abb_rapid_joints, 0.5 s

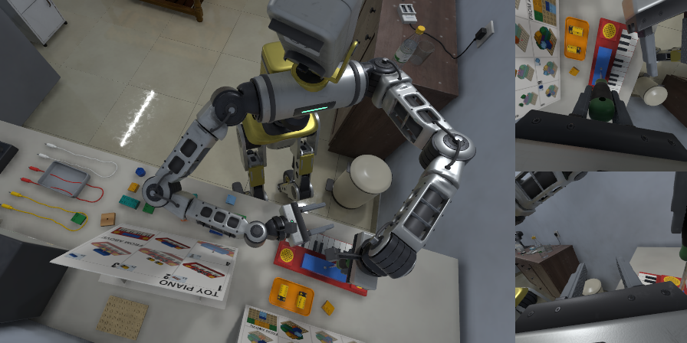R joints 41 53 -61 114 144 -37 95, 368 -19 216, 0 100 -6, 100 0 0, 54. L joints 103 2 -94 62 -76 93 -65, 504 -22 258, 0 0 -100, -82 57 0, 33. Torso joints 405. Base. Camera 478 -294 937, -37 16 -92, 27 96 6
T_ROB_R: MoveAbsJ [41.0,52.8,-60.8,114.1,144.2,-36.6,94.7], vmax, fine, tool0;
T_ROB_R: g_MoveTo 53.6;
T_ROB_L: MoveAbsJ [103.3,2.3,-94.2,61.6,-76.5,93.3,-65.2], vmax, fine, tool0;
T_ROB_L: g_MoveTo 32.6;
Set_torso [405.3];
Set_base [0.0,0.0,0.0];

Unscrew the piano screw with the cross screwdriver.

T_ROB_R: MoveAbsJ [41.0,52.7,-60.8,114.2,144.1,-36.5,94.7], vmax, fine, tool0;
T_ROB_L: MoveAbsJ [101.6,3.0,-95.0,63.2,-77.6,91.5,-64.5], vmax, fine, tool0;
T_ROB_L: g_MoveTo 22.6;
Set_base [-0.3,0.0,0.0];
